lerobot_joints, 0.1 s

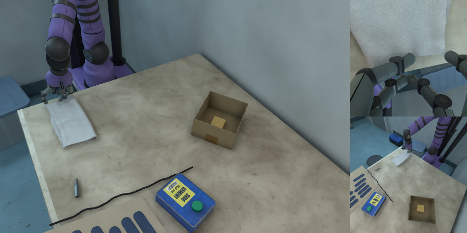R joints -22 -3 -61 127 -18 64 69, 236 -233 36, -25 -9 -96, -14 -98 13, 38, tips 18 1 143, 18 55 147, -18 4 148, -18 -7 148. Torso joints 260. Camera 1158 -376 801, -55 44 -71, 56 83 8
{"j1.pos": -21.8, "j2.pos": -3.2, "j3.pos": -61.2, "j4.pos": 127.2, "j5.pos": -18.1, "j6.pos": 63.7, "j7.pos": 69.1, "grip.pos": 30, "thumb_x.pos": 18.2, "thumb_y.pos": 1.4, "thumb_z.pos": 142.5, "index_x.pos": 18.4, "index_y.pos": 55.2, "index_z.pos": 146.6, "middle_x.pos": -18.4, "middle_y.pos": 3.5, "middle_z.pos": 147.9, "ring_x.pos": -18.4, "ring_y.pos": -7.2, "ring_z.pos": 147.7, "t1.pos": 260.2}

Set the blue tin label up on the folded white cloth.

{"j1.pos": -22.1, "j2.pos": -5.1, "j3.pos": -59.7, "j4.pos": 125.8, "j5.pos": -19.0, "j6.pos": 66.6, "j7.pos": 70.9, "grip.pos": 30, "thumb_x.pos": 18.3, "thumb_y.pos": 1.2, "thumb_z.pos": 142.7, "index_x.pos": 18.4, "index_y.pos": 55.1, "index_z.pos": 146.5, "middle_x.pos": -18.4, "middle_y.pos": -13.1, "middle_z.pos": 139.8, "ring_x.pos": -18.4, "ring_y.pos": 8.7, "ring_z.pos": 139.9, "t1.pos": 260.1}
